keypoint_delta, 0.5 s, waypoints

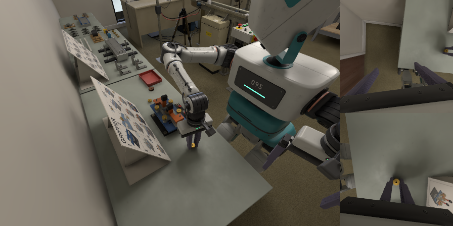R 71 630 387, 0 100 0, -93 0 -36, 22. L 302 445 153, 0 100 0, -70 0 71, 128. Base. Camera 651, -4 73 68, 100 5 0

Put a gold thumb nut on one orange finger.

R488441524473501503531501499 L500500500 B500500500
